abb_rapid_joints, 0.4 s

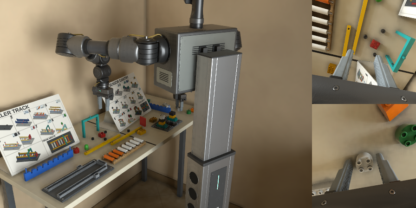R joints 72 23 -128 48 -44 14 44, 587 -357 19, 0 0 -100, -99 12 0, 46. L joints 93 43 -116 116 -67 -9 94, 441 300 209, 0 0 -100, 92 39 0, 41. Torso joints 902. Base. Camera -1046 968 855, 77 -53 -36, -56 -83 2
T_ROB_R: MoveAbsJ [71.7,22.8,-127.7,48.0,-44.1,13.9,44.1], vmax, fine, tool0;
T_ROB_R: g_MoveTo 46.2;
T_ROB_L: MoveAbsJ [92.6,43.4,-115.9,116.4,-67.5,-9.0,93.6], vmax, fine, tool0;
T_ROB_L: g_MoveTo 41.0;
Set_torso [902.1];
Set_base [0.0,0.0,0.0];

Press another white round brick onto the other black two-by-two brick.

T_ROB_R: MoveAbsJ [71.8,22.9,-127.7,48.2,-44.1,13.7,44.2], vmax, fine, tool0;
T_ROB_R: g_MoveTo 8.2;
